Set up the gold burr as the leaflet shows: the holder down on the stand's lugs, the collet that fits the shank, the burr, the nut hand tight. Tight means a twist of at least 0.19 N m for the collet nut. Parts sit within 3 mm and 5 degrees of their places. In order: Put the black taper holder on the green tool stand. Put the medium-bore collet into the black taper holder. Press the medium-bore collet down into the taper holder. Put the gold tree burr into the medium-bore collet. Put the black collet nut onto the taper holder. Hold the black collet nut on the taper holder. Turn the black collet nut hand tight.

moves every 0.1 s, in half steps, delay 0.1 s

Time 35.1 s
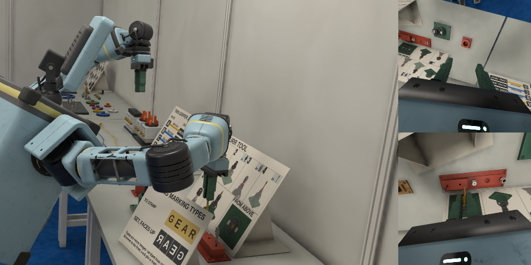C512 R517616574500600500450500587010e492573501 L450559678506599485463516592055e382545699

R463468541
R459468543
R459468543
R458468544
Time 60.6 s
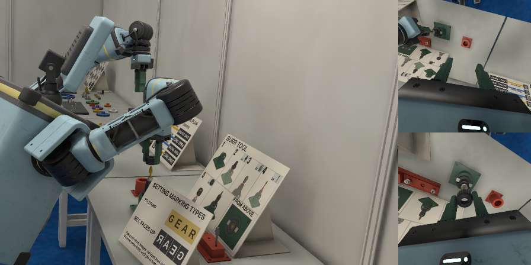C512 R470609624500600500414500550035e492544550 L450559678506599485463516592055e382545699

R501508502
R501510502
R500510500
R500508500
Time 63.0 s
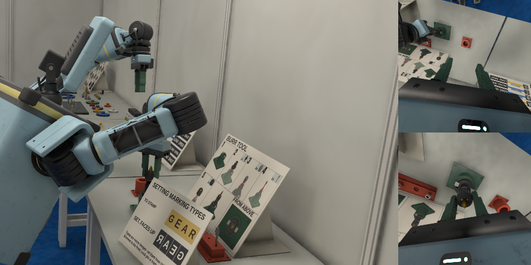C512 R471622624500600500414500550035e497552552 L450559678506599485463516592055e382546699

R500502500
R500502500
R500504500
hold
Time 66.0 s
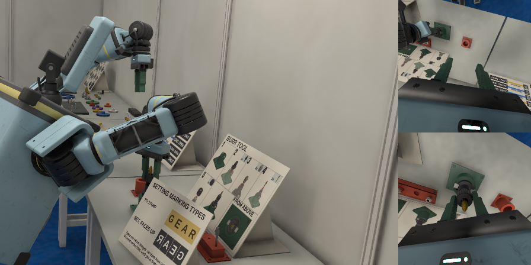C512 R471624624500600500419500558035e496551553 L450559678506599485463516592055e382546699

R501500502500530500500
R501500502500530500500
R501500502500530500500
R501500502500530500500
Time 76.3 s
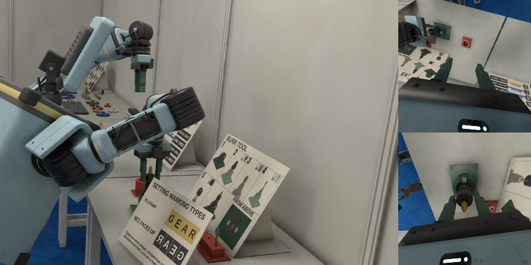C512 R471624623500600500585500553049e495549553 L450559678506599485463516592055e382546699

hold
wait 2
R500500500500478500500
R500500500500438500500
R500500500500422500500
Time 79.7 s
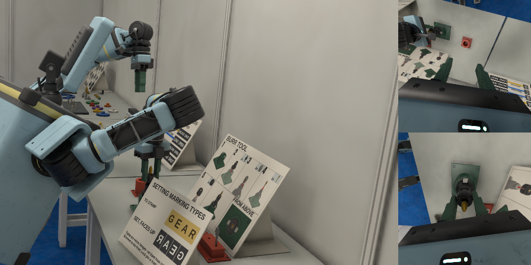C512 R471624623500600500576500565035e494548553 L450559678506599485463516592055e382546699

hold
hold
hold
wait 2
R500500500500490500500
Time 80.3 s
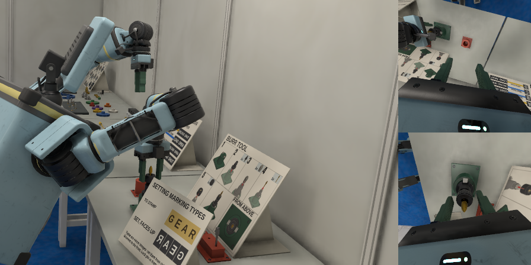C512 R471624623500600500576500565054e494548553 L450559678506599485463516592055e382546699

R500500500500454500500
R500500500500418500500
R500500500500404500500
R500500500500402500500
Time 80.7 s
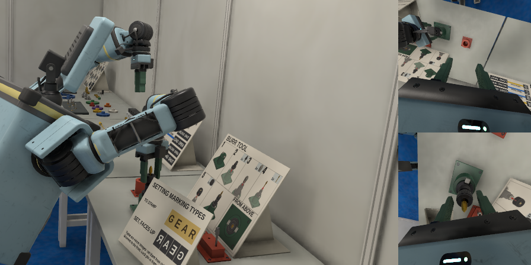C512 R471624623500600500551500586054e495550553 L450559678506599485463516592055e382546699

R500502500499400498500
R501500502499400498500
R500500500500400500500
R500500500500402500500
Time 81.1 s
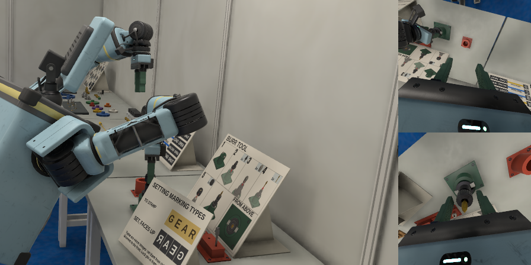C512 R471624624501600500478501597054e497553553 L450559678506599485463516592055e382546699

R500500500500402500500
R500500500500400500500
R500500500499410498500
R500500500499448498500
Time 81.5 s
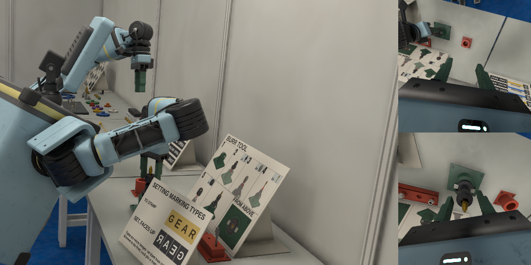C512 R471624624501600501417500555054e499556552 L450559678506599485463516592055e382546699

R500500500500484500500
hold
R500500500
hold
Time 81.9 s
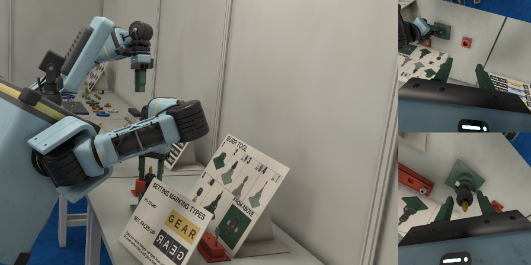C512 R471624624501600501406501534054e499556553 L450559678506599485463516592055e382546699

hold
R500500500500500500494
hold
R500500500500500500494
hold
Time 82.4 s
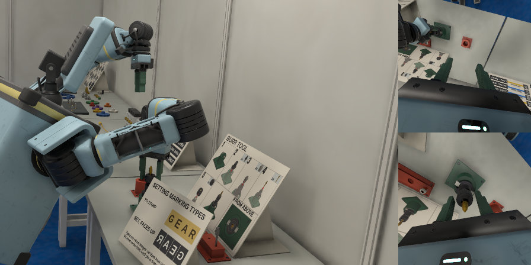C512 R471624624501600501406501534043e499556553 L450559678506599485463516592055e382546699

R500500500500500500494
hold
R500500500500500500494
hold
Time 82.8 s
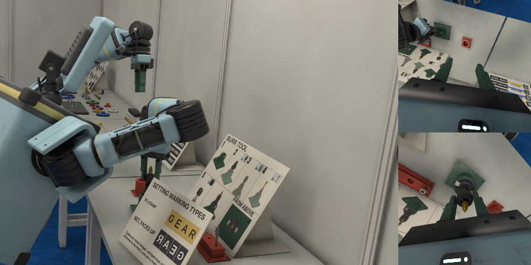C512 R471624624501600501406501534036e499556553 L450559678506599485463516592055e382546699

hold
hold
R500500500500500500494
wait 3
R500500500500508500500
R500500500500534500500
R500500500500560500500
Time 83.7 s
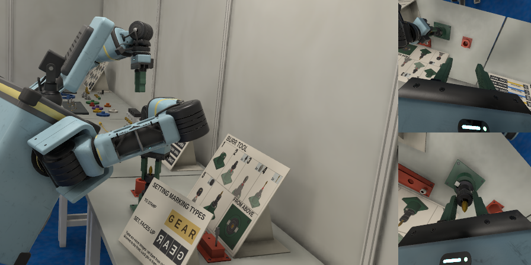C512 R471624624501600501407501537035e499556553 L450559678506599485463516592055e382546699

R500500500500570500500
R500500500500572500500
R500500500500572500500
R501500502500572500500
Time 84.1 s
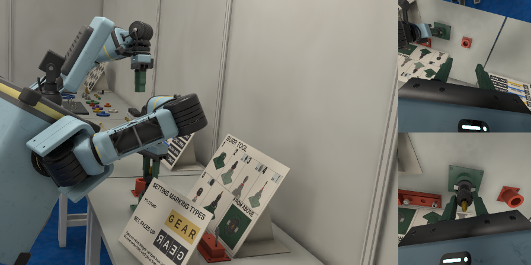C512 R471624624501600500436501577035e497552553 L450559678506599485463516592055e382546699

R501500502501572502500
R500500500501574502500
R500500500500574500500
R500500500500572500500
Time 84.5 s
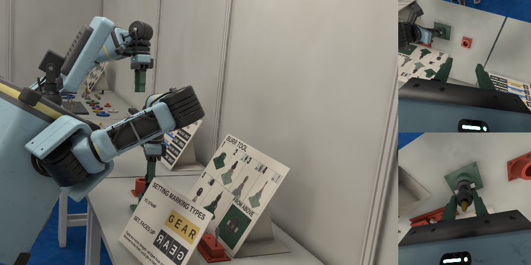C512 R471624624501600500486500599035e494547554 L450559678506599485463516592055e382546699

R501500502500572500500
R501500502500572500500
R500500500502572499500
R500500500502572499500
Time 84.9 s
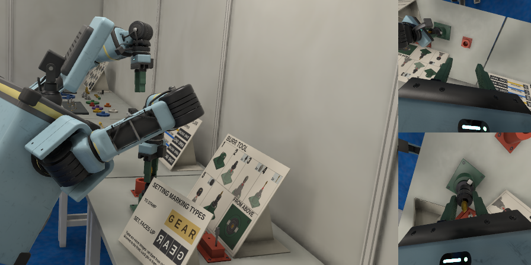C512 R471624623500600499540501591035e494547554 L450559678506599485463516592055e382546699

R500500500500566500500
R500500500500538500500
R500500500500512500500
hold
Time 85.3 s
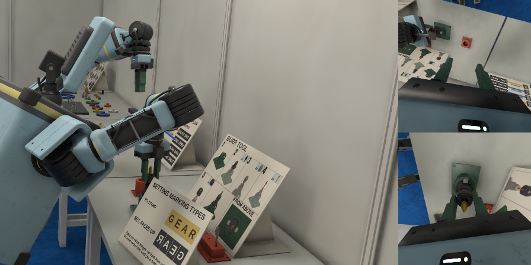C512 R471624623500600499576500565035e494547554 L450559678506599485463516592055e382546699

hold
R500500500500500500518
hold
hold
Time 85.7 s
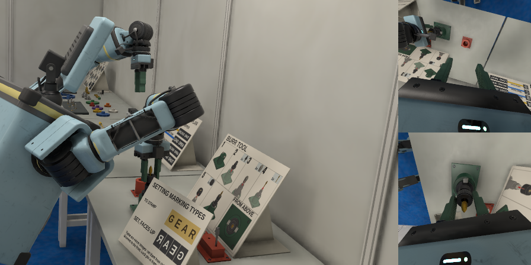C512 R471624623500600499576500565045e494547554 L450559678506599485463516592055e382546699

hold
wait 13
R500500500500516500500e512520499
R502500499500530500500
R503500498501524502500
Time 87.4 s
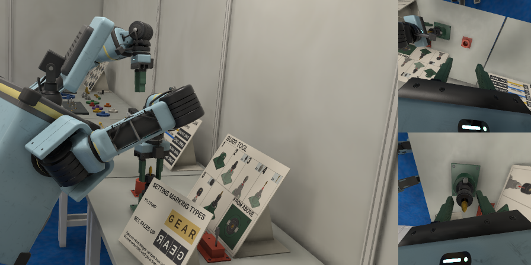C512 R471624623500600499579500561053e495549554 L450559678506599485463516592055e382546699

hold
R500500500500502500500
hold
hold
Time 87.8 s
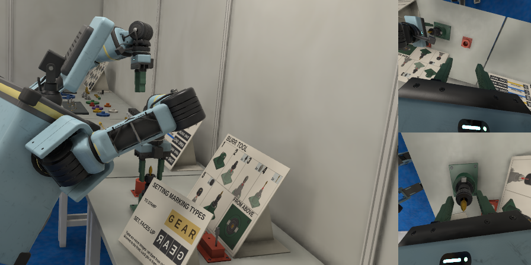C512 R471624623500600500585501552053e495549553 L450559678506599485463516592055e382546699

R500500500500500500494
hold
R500500500500500500494
hold
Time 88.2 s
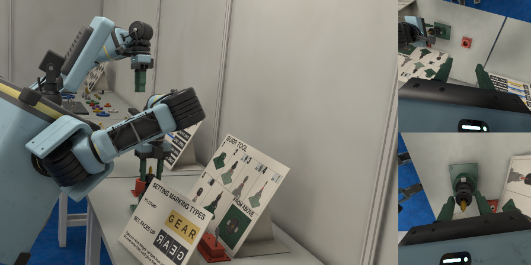C512 R471624623500600500586501552047e495549553 L450559678506599485463516592055e382546699

R500500500500500500494
hold
R501500502500500500494
hold
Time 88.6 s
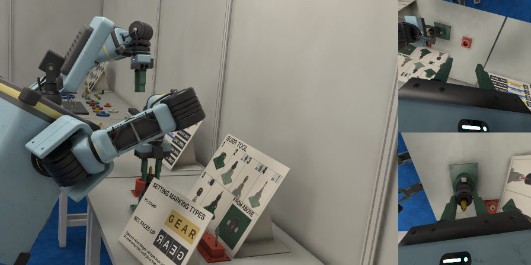C512 R471624623500600500586501552036e495549553 L450559678506599485463516592055e382546699

R500500500500500500494
hold
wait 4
R503498500
R503498500500502500500
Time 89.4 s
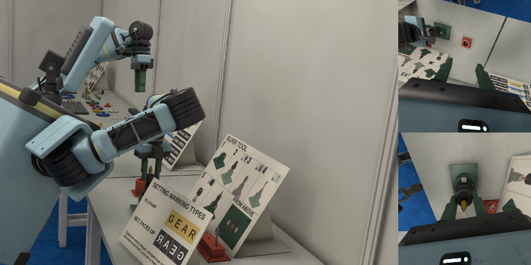C512 R471624623500600500585501552035e495549553 L450559678506599485463516592055e382546699

hold
R502498499500502500500
hold
hold
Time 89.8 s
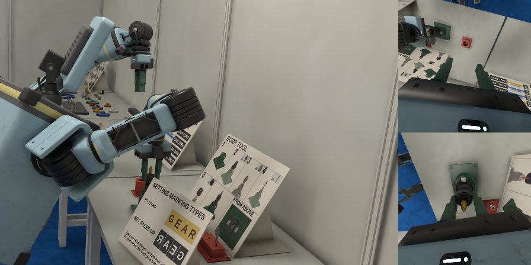C512 R471624623499600499586501551035e495549553 L450559678506599485463516592055e382546699

R502498499
R504498499
R504498499500502500500
hold
R500500500500498500500
